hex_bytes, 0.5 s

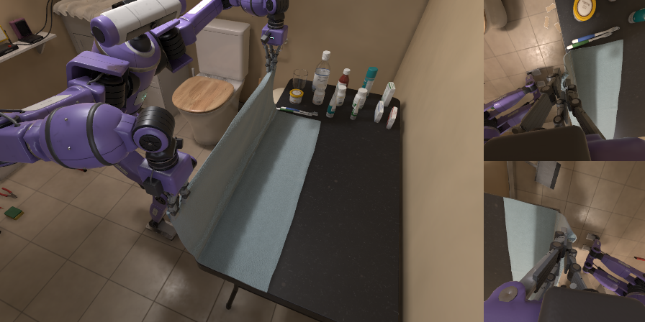R -166 579 400, 0 100 0, -93 0 38, 2. L 133 580 1138, 0 100 -1, 93 0 -38, 2. Camera 833, 0 72 69, 100 0 0

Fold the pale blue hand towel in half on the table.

834448AFF80E80F7FDF767FFBBAB0E7FC814803F69
